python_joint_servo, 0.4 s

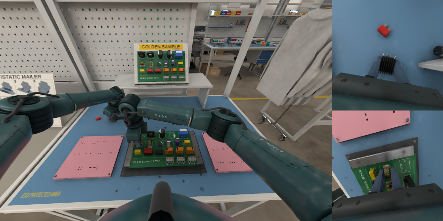R joints 73 -5 -80 77 -109 96 -11, 419 111 52, 0 2 -100, 100 1 0, 18. L joints 87 25 -111 54 -107 76 -75, 636 319 14, 17 44 -88, 93 -36 1, 35. Torso joints 396. Base. Camera 115 -2 479, 78 -2 -63, -3 -100 0
right.servo_j([1.281, -0.087, -1.398, 1.346, -1.897, 1.676, -0.193])
right.gripper.move(0.018)
left.servo_j([1.524, 0.433, -1.942, 0.939, -1.873, 1.320, -1.303])
left.gripper.move(0.035)
torso.move(0.396)
base.move(0.000, 0.000, 0.000)

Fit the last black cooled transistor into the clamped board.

right.servo_j([1.315, -0.045, -1.360, 1.415, -1.864, 1.691, -0.225])
right.gripper.move(0.046)
left.servo_j([1.602, 0.468, -1.907, 1.069, -1.825, 1.417, -1.265])
left.gripper.move(0.000)
